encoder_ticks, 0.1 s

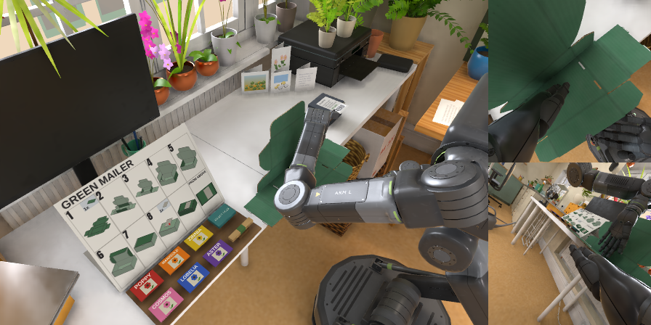R joints -29 13 -10 108 78 -36 -85, 252 -70 649, 31 39 -87, 53 68 50, 29, tips 56 104 74, 27 143 97, 4 153 102, -17 145 97, -40 123 85. L joints 59 16 -70 94 57 -100 67, 378 4 794, -61 3 -79, -79 4 61, 30, tips 55 -104 74, 27 -144 96, 4 -154 102, -17 -144 97, -40 -123 85. Torso joints 271. Base. Camera 52 760 1609, 48 -54 -69, -76 -65 -2
1719,2201,1929,3281,2935,1640,1078,29,56,104,74,27,143,97,4,153,102,-17,145,97,-40,123,85,2715,2226,1248,3114,2701,913,2808,30,55,-104,74,27,-144,96,4,-154,102,-17,-144,97,-40,-123,85,271,0,0,2048

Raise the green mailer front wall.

1711,2206,1930,3307,2912,1637,1109,30,56,104,74,27,143,96,5,153,102,-17,145,97,-40,123,85,2711,2221,1250,3088,2722,911,2789,28,56,-104,74,27,-144,96,6,-150,106,-17,-144,97,-40,-123,85,271,0,0,2048
